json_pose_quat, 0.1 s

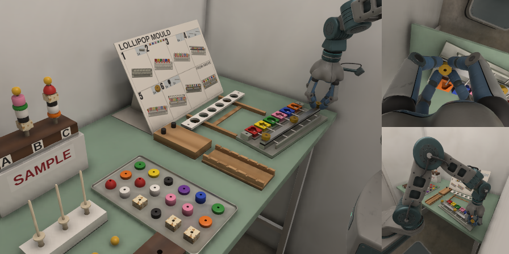R 424 -364 911, 0 0 -100, 45 89 0, 22, tips 0 -20 158, 19 0 157, 0 21 157, -22 0 158. Base. Camera 143 758 1434, 51 -68 -52, -79 -62 4
{"arm": {"position": [0.424, -0.364, 0.911], "rotation": [0.001, 0.233, 0.972, 0.001], "gripper": 0.022, "thumb": [0.000, -0.020, 0.158], "index": [0.019, 0.000, 0.157], "middle": [0.000, 0.021, 0.157], "ring": [-0.022, 0.000, 0.158]}, "base": [0.000, 0.000, 0.000]}

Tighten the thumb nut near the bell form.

{"arm": {"rotation": [0.001, 0.391, 0.921, 0.001], "gripper": 0.007, "thumb": [0.000, -0.011, 0.154], "index": [0.007, 0.000, 0.152], "middle": [0.000, 0.009, 0.151], "ring": [-0.009, 0.000, 0.152]}}
